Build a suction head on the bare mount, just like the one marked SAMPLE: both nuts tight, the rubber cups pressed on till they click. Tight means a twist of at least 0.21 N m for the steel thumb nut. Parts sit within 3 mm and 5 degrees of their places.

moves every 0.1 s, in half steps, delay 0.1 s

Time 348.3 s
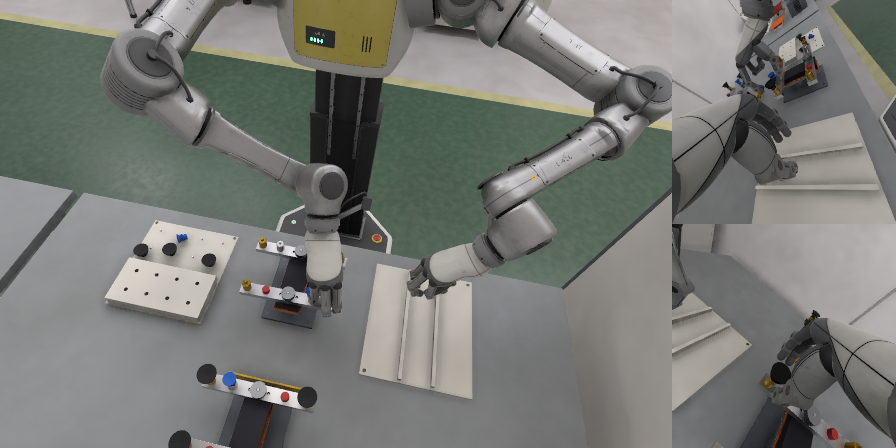C553 R508684344504599489501489401044t514520634i526580635m507581635r489544569e429593393 L561683350500600500598500519040t514477634i526421635m507421635r489457571e646607411

R484438510500498500500e479448503
R455450525502492502500r500500501e456448511
R422478540502486502500e423468524
R401502544504484503500e407482535
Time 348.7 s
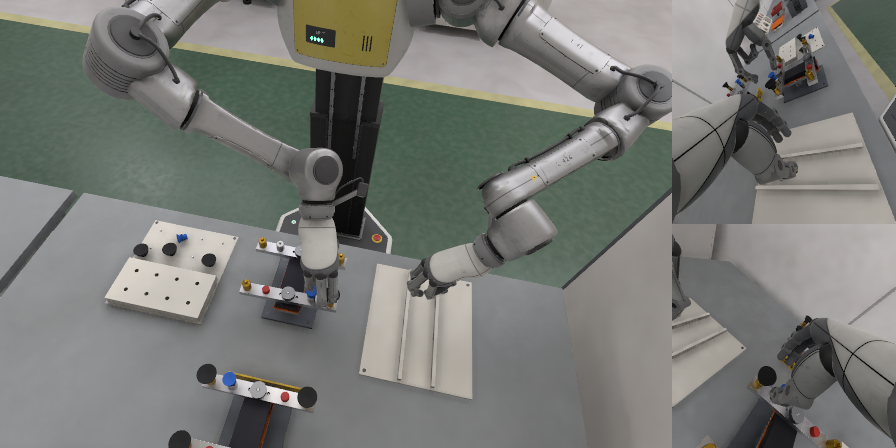C553 R504675346503599489503489401044t514520634i526580635m507581635r489544571e423585394 L561683350500600500598500518040t514477634i526421635m507421635r489457571e646606411

R397516544504484503500e406496543
R397522544504484503500e409502550
R399524544504484503500e412500554
R402524542504482503500e419500559
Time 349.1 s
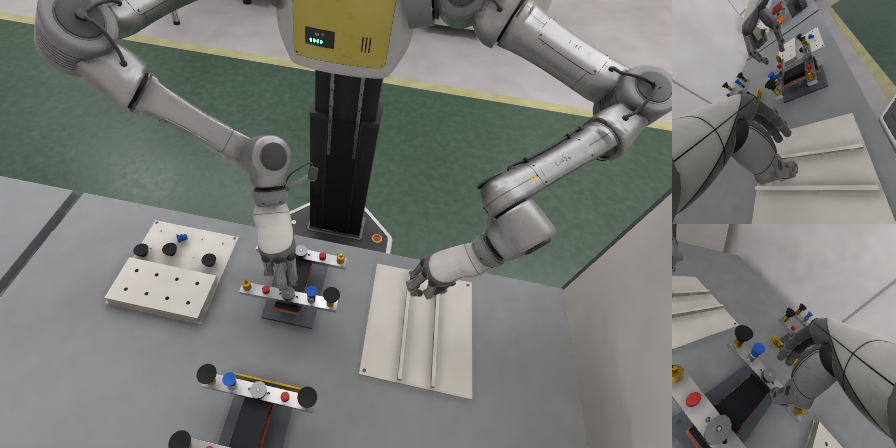C553 R482677355502600491515491402044t514520634i526580635m507581635r489544571e402583404 L560683350500600500598500518040t514477634i526421635m507421635r489457571e646607411

R402526542504482501500e418502565
R400522542504484501500e424496568
R397522544504484503500e427498573
R399522544504484503500e433498576
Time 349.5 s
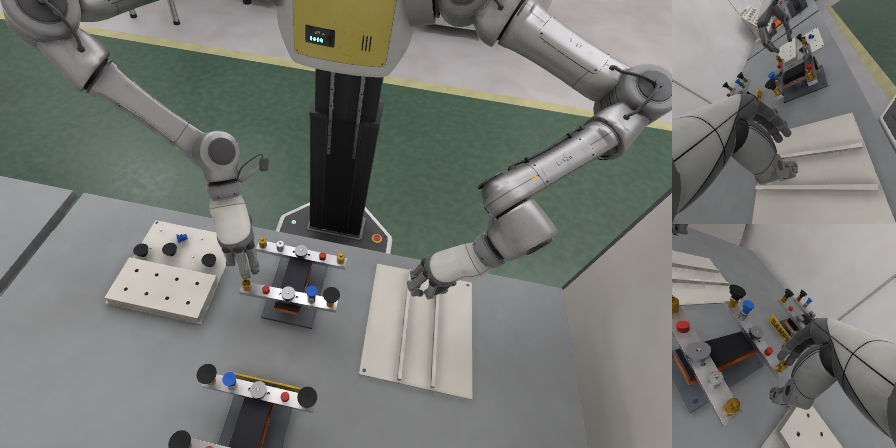C553 R461683364502600493528493404044t514520634i526580635m507581635r489544571e385583418 L561683350500600500598500519040t514477634i526421635m507421635r489457571e646606411

R402524542504484501500e443498574
R402524542504484501500e447498576
R402520540504484501500e455498574
R400522540504484501500
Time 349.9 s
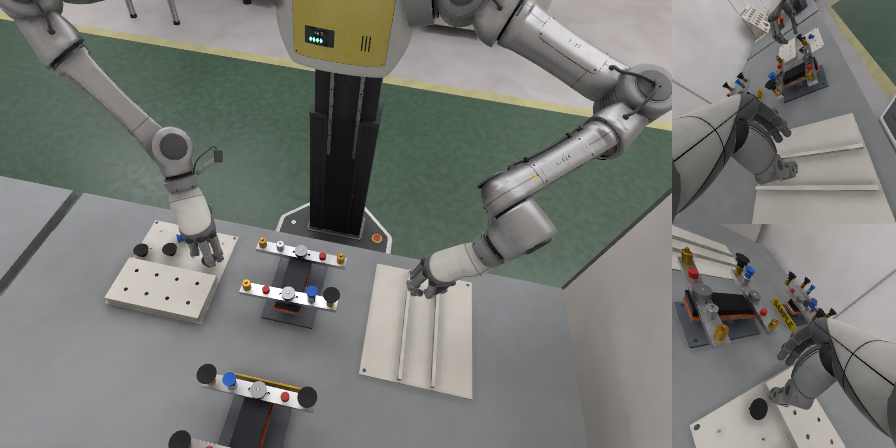C553 R439688373501600496540496409044t514520634i526580635m507581635r489544571e371583435 L560683350500600500598500519040t514477634i526421635m507421635r489457571e646607411

R402522538504484501500
R404524541504484501500
R411526538504486501500
R441538527502492500500
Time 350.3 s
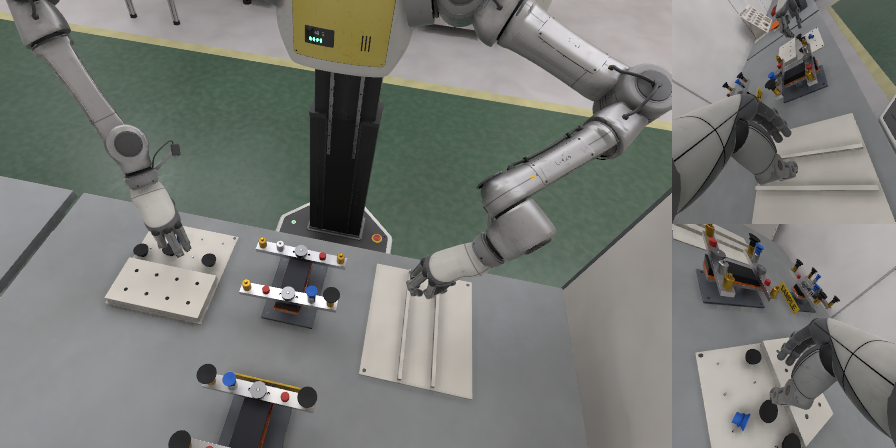C553 R417693382500600498552498414044t514520634i526580635m507581635r489544571e362584453 L560683350500600500598500519040t514477634i526421635m507421635r489457571e646607411

R474548512500496500500
R491532503
R500510502
hold
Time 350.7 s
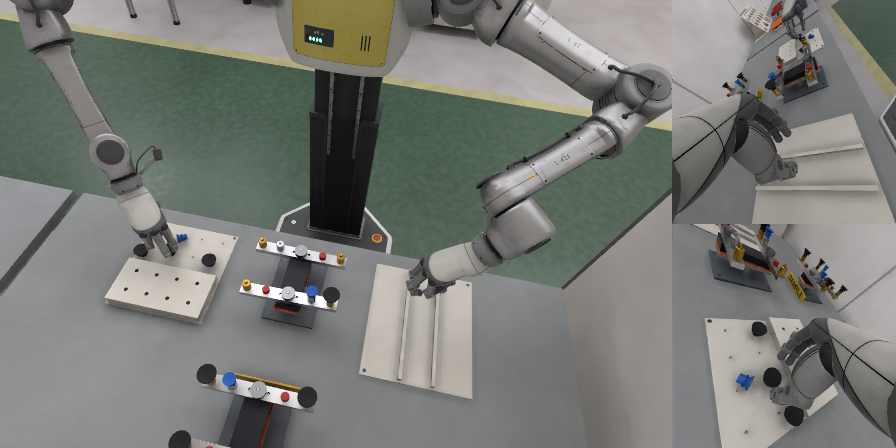C553 R409701385500600499555499417044t514520634i526580635m507581635r489544571e361592460 L560683350500600500598500519040t514477634i526421635m507421635r489457571e646607411

hold
hold
hold
R502498498
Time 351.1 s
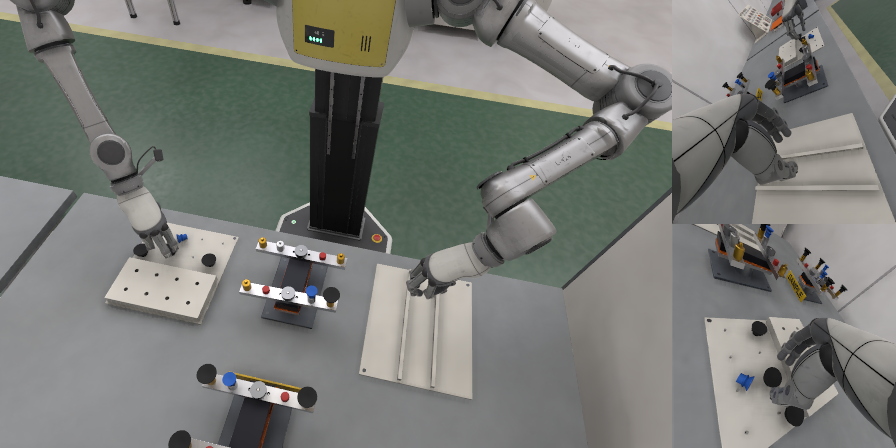C553 R409701385500600499555499417044t514520634i526580635m507581635r489544571e360593460 L560683350500600500598500518040t514477634i526421635m507421635r489457571e646607411

hold
R502500500
hold
hold
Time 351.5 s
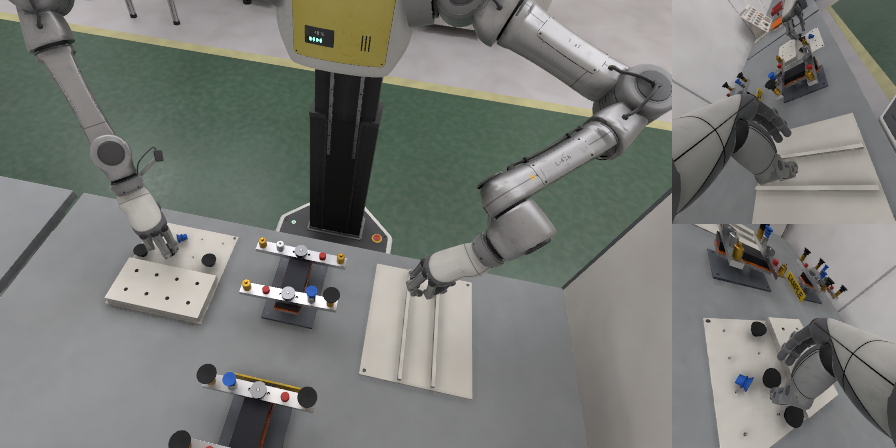C553 R409702384500600499555499417044t514520634i526580635m507581635r489544571e361593459 L560683350500600500598500519040t514477634i526421635m507421635r489457571e646607410

hold
R502514502
R502530502
R502528502
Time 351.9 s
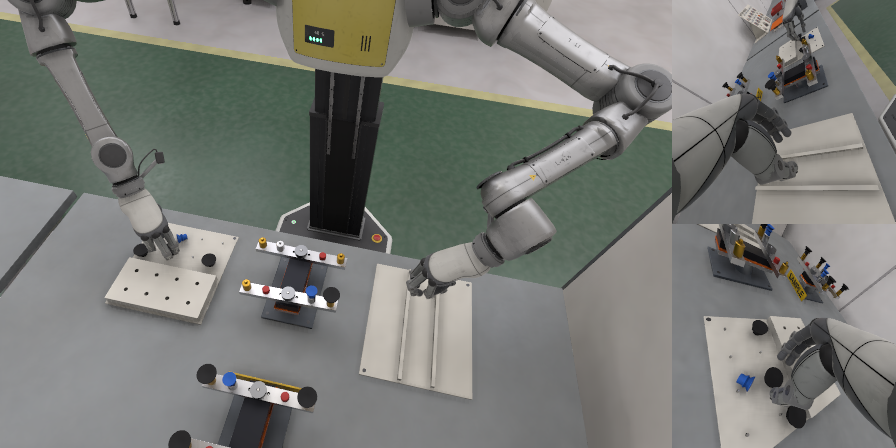C553 R409704385500600499555499417044t514520634i526580635m507581635r489544571e361594459 L560683350500600500598500519040t514477634i526421635m507421635r489457571e646607411

R502520502
R501512504
R499506504
R500502502
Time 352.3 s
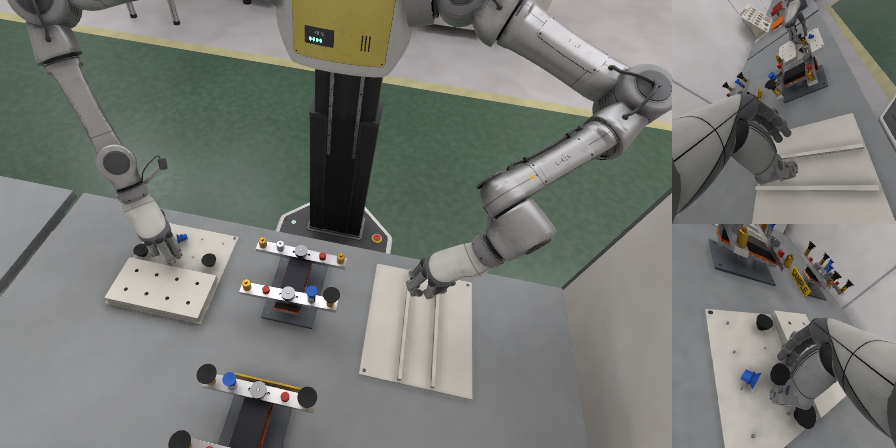C553 R409709385500600499555499417044t514520634i526580635m507581635r489544571e361599460 L560683350500600500598500519040t514477634i526421635m507421635r489457571e646607411

R500500500
hold
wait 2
Rt501504500i500497500m500497500
Rt501505500i500495500m500495500
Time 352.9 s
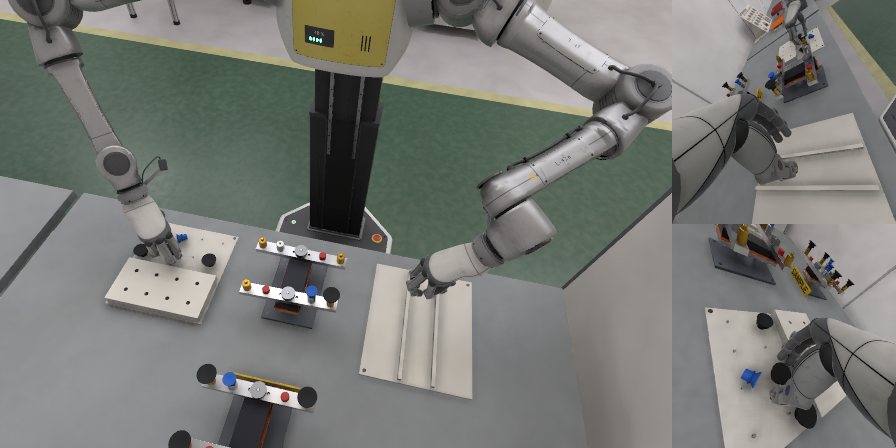C553 R409709385500600499555499417044t514520634i526580635m507581635r489544571e361600459 L560683350500600500598500519040t514477634i526421635m507421635r489457571e646607411

Rt501505500
Rt501504500i500495500m500495500
Rt501504500i500495500m500495500
Rt501504500i500495500m500495500
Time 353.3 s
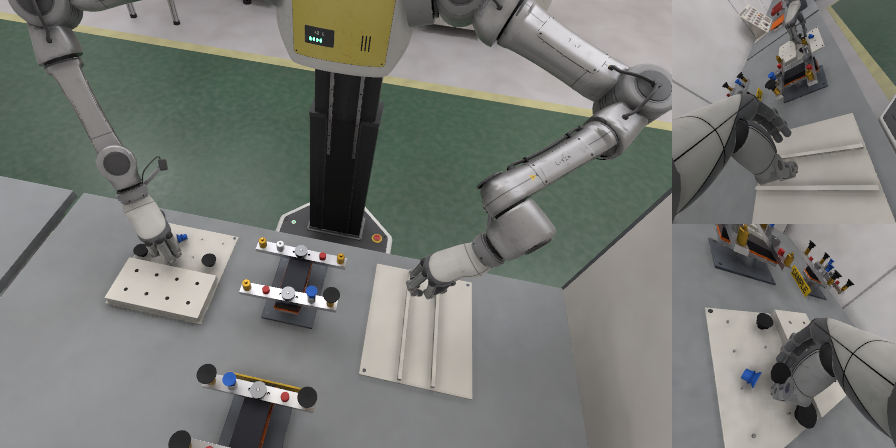C553 R409709385500600499555499417032t515526634i526574635m507575635r489544571e361600460 L560683350500600500598500519040t514477634i526421635m507421635r489457571e646607411

Rt500499500i500495500m500495500
Rt500505499i499498499m500498499
Rt502517496i499494498m499494497r500500497
Rt503529491i498490496m499490495
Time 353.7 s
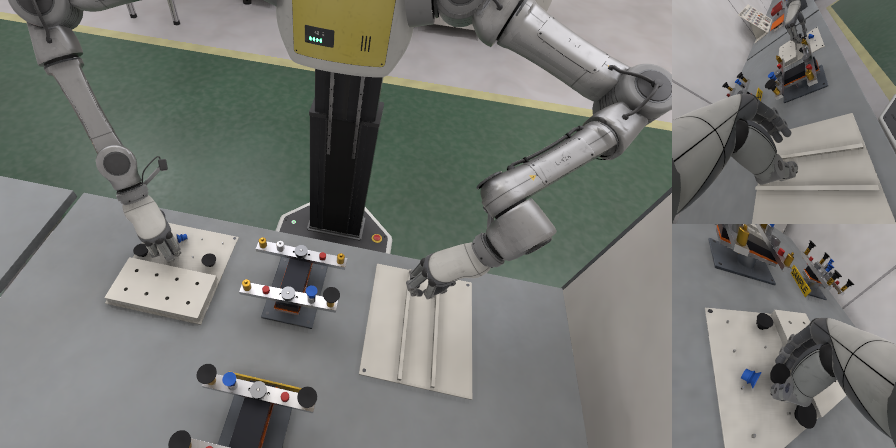C553 R409709385500600499555499417028t515528634i525571635m507572635r489544571e361600459 L560683350500600500598500519040t514477634i526421635m507421635r489457571e646607411

Rt503528490i498488496m499488495r500500497
Rt502527491i498486496m500487495r500500497
Rt502526491r500500497
R502496502t502525491r500500497
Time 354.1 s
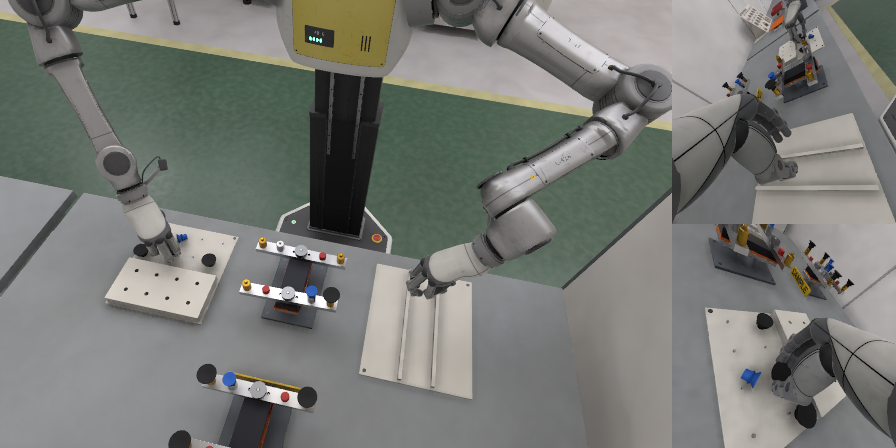C553 R409709385500600499555499417025t515530634i525571635m507571635r489544567e361600460 L560683350500600500598500519040t514477634i526421635m507421635r489457571e646607411

R502478502t502526491r500500497
R504450501t502526491r500501497
R520432499500502500500t502526491r500501497
R544424493500506500500t502526491r500501497
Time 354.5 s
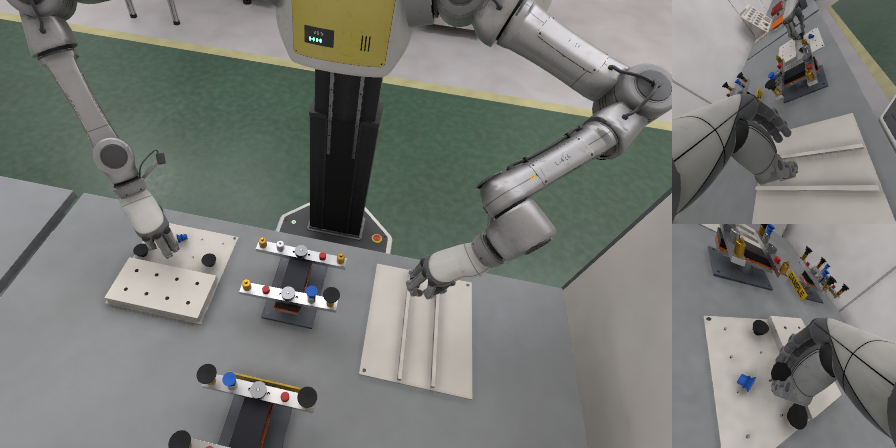C553 R410702384500600499555499416025t515530633i525571635m507571635r489545563e361595459 L560683350500600500598500519040t514477634i526421635m507421635r489457571e646607411

R567434487502510500500t502526491r500501498
R586454486502514500500t501526491e531452424
R593470487502516500500t501526491r500501499e536468419
R598476486500516500500t501526491e540486419
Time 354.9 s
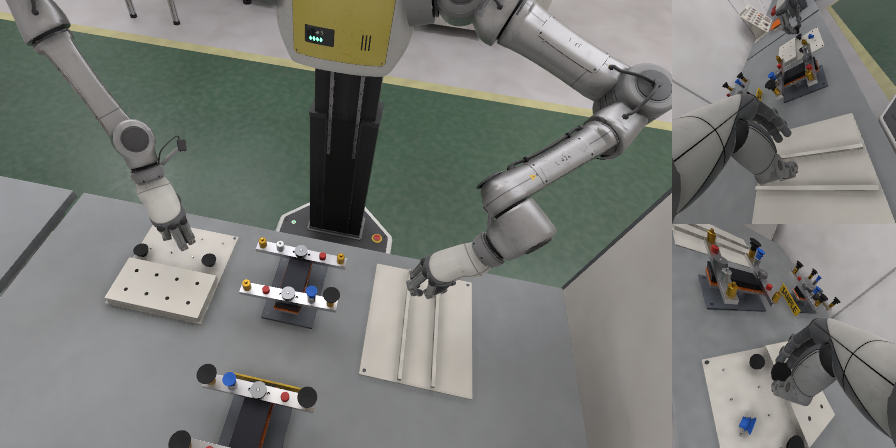C553 R426689382500600499547499412025t515530633i525571635m507571635r489546561e364581449 L560683350500600500598500519040t514477634i526421635m507421635r489457571e646606410

R597476488500516500500t501526491e544490420
R599472490500514500500t501526491
R601472493500514502500t501526491
R599472492500516502500t501526491
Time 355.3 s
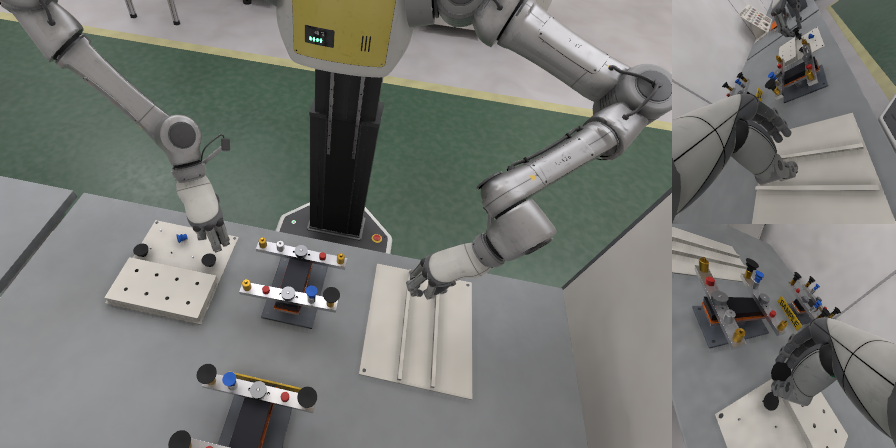C553 R447684378500600500536500407025t515530633i526571635m507571635r489546560e373578432 L560683350500600500598500518040t514477634i526421635m507421635r489457571e646607411

R599472490500516500500t501526491e568502422
R601474491498516500500t501526491e576498420
R603474489498514500500t501526491e586496421
R604472487500514500500t501526491e593494426
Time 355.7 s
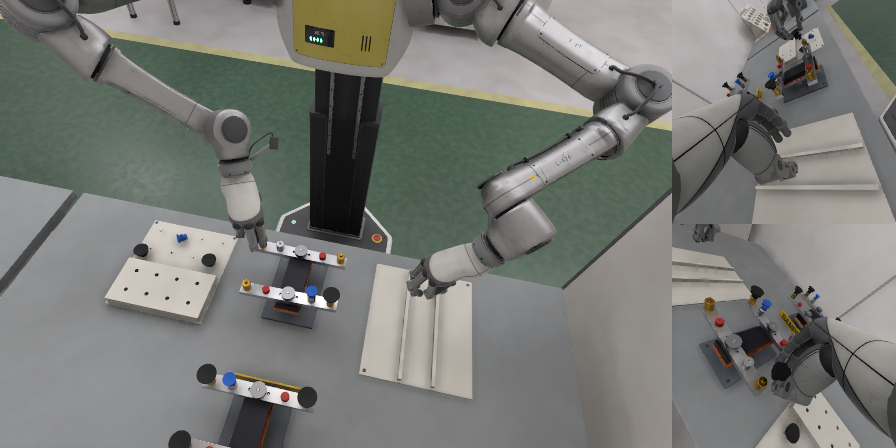C553 R469679376500600499524499403025t515530633i526571635m507571635r489546560e388578415 L560683350500600500598500519040t514477634i526421635m507421635r489457571e646606411

R604472487500516502500t501526491e599498431
R601472489500516502500t501526491e599496440
R599474490498514500500t500526491e604492448
R597476492498516500500t500526491
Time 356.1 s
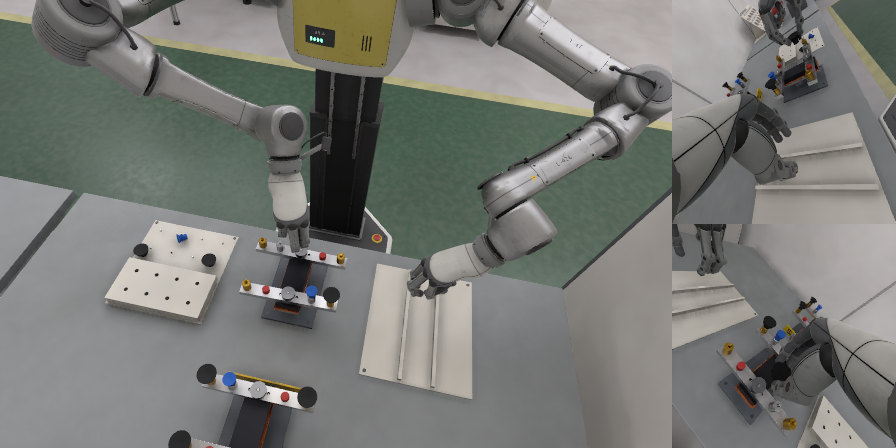C553 R492673373499600500513500401025t515530633i526571635m507571635r489546560e409577400 L561683350500600500598500519040t514477634i526421635m507421635r489457571e646606411

R588488493498514500500t500525491
R580508493500512500500t500525491e590520472
R558526493500510500500t500525492
R531536497t500525492
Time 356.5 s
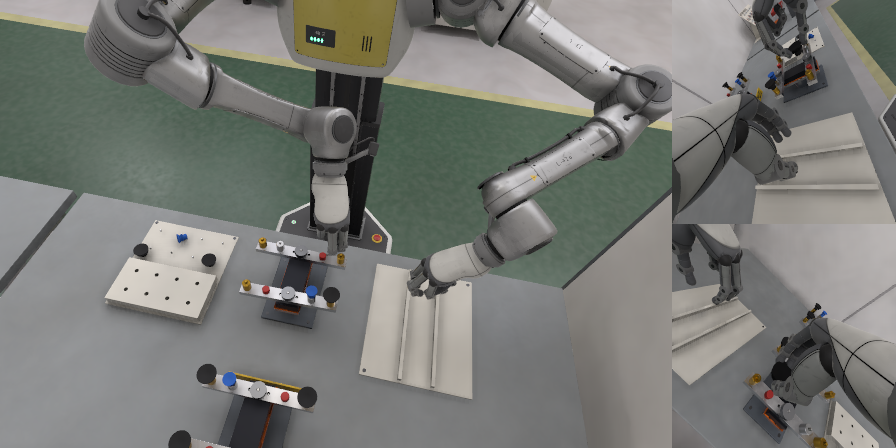C553 R511673370499600500502500400025t515530633i526571635m507571635r489546560e430579392 L561683350500600500598500518040t514477634i526421635m507421635r489457571e646606411

R510536502t500525492
R499526504t500525492
R497514504t500526491
R499506504t500526491
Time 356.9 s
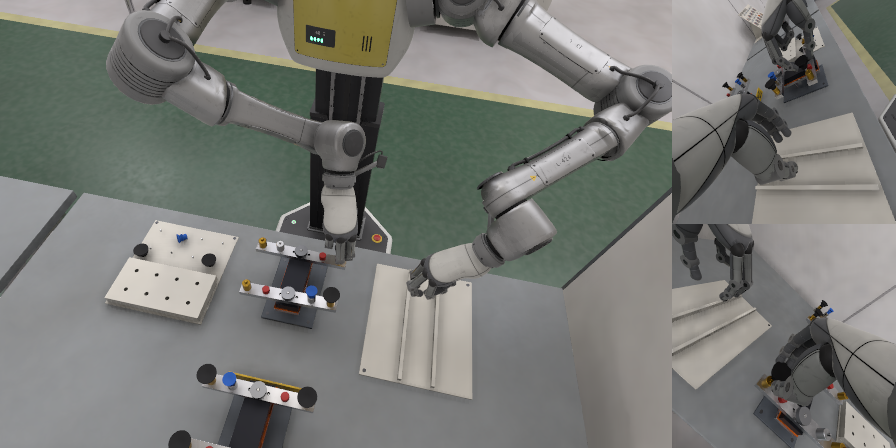C553 R514680370499600500501500400025t515530634i526571635m507571635r489546560e435586391 L560683350500600500598500518040t514477634i526421635m507421635r489457571e646606410

R500502502t500526491
Rt500526492
Rt500526492
Rt500526492
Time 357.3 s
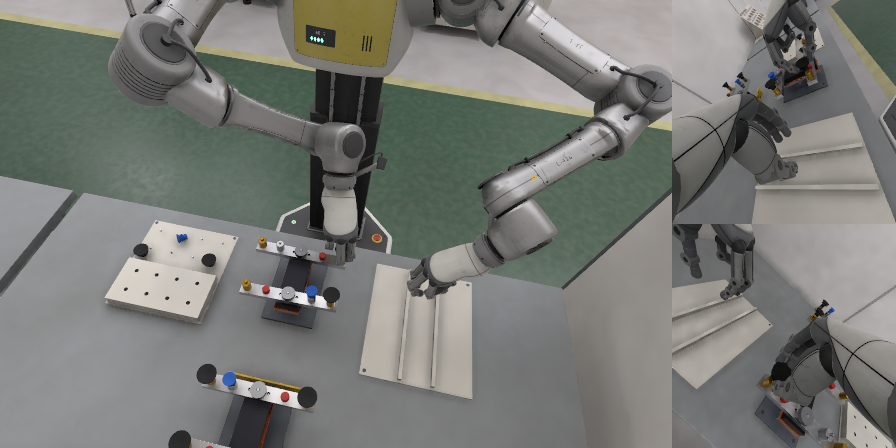C553 R514681370499600500501500400025t515530634i526571635m507571635r489546560e436587391 L561683350500600500598500519040t514477634i526421635m507421635r489457571e646606411

Rt499526491
Rt499526491
Rt499526491
R497498504t499526491
Rt499526491
Rt499526491
R497498504t499526491
Rt499526491
Rt499526491
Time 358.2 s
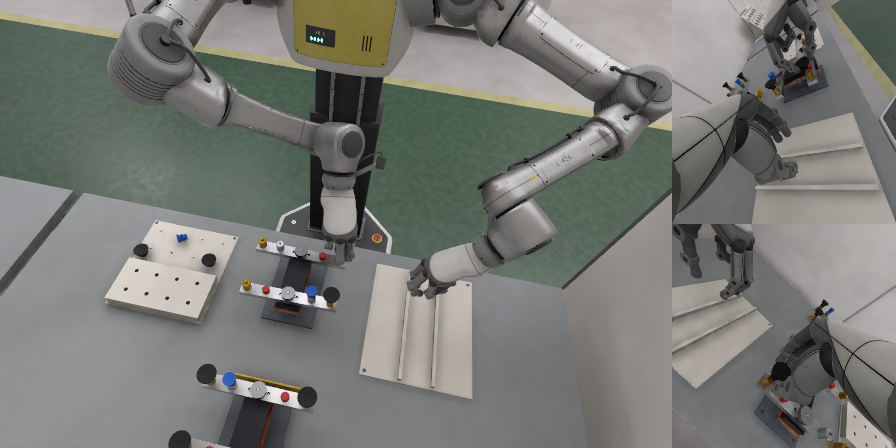C553 R514681370499600500501500400025t515530634i526571635m507571635r489546560e435587391 L561683350500600500598500519040t514477634i526421635m507421635r489457571e646606411

R497500506496500497500t499526491
R495502507493500493500t499526491
R495504505t499526491e496508501
R497506504t499526491e500504500
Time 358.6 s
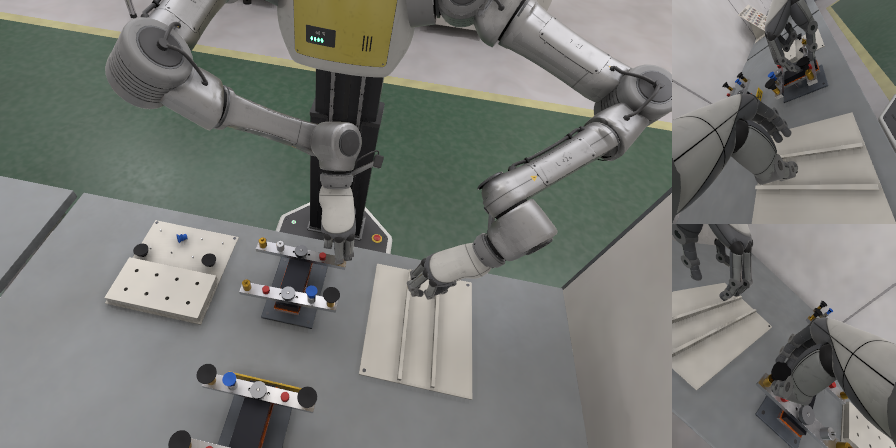C553 R514681371502600497501497400025t515530634i526571635m507571635r489546560e434589392 L561683350500600500598500519040t514477634i526421635m507421635r489457571e646606411

R500506502t499526491e502510500
R500506502t498526491e502508500
Rt498526491
Rt498526491m499488496
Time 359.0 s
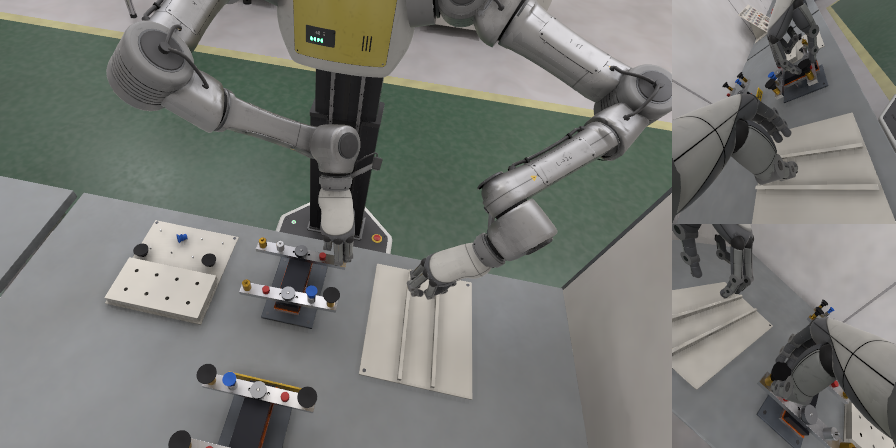C553 R514683371502600497501497400025t515530634i526571635m507571635r489546560e434590392 L561683350500600500598500519040t514477634i526421635m507421635r489457571e646606411

Rt498526491
Rt498525491
R497500504t498526491m500487495
R498504502t498526491i498486496
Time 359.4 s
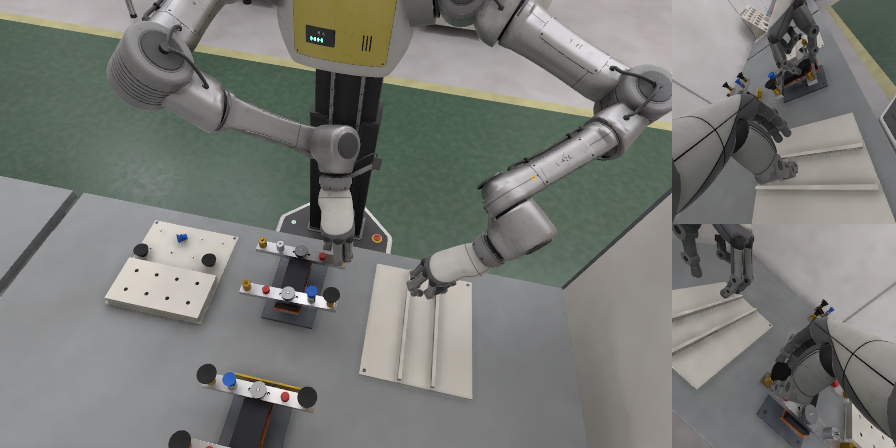C553 R514683371502600497501497400025t515530634i526571635m506571635r489546560e434590392 L561683350500600500598500518040t514477634i526421635m507421635r489457571e646606411

R498508502t498526491
R500506502t498526491
Rt498526490
R498496502t498526490
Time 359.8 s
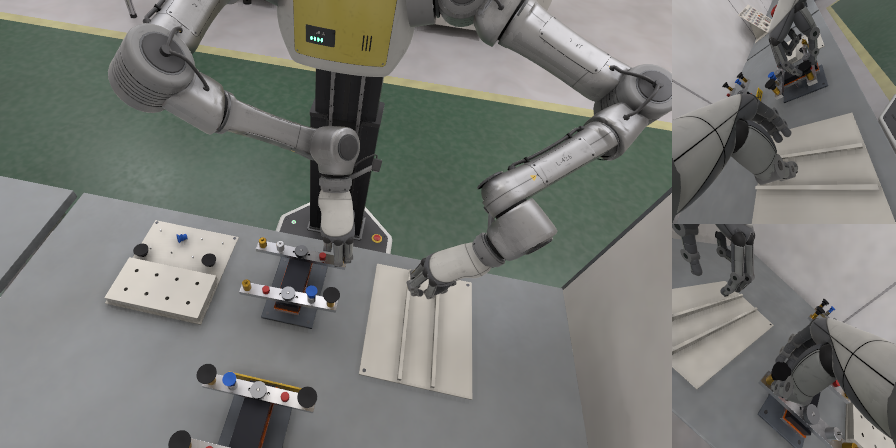C553 R514684371502600497501497400024t515530634i526571635m507571635r489546560e434591392 L561683350500600500598500519040t514477634i526421635m507421635r489457571e646606411

R498490502t498526491
R500490502t498526491
Rt498526491
Rt497527491
